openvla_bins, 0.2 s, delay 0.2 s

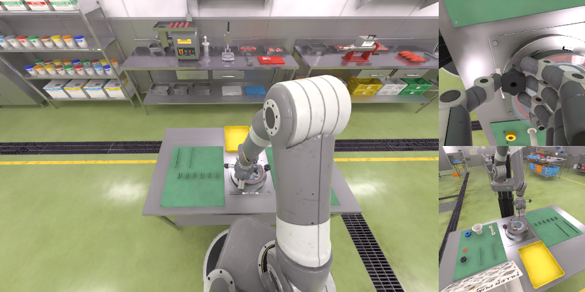R 125 195 848, 0 61 80, 19 -78 59, 32, tips 0 -26 175, 30 21 176, 0 29 178, -30 21 176. Base. Camera 910, 0 -60 -80

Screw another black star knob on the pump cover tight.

128 128 128 128 172 186 27 128 128 128 128 128 128 128 128 128 128 128 128 128 128 128
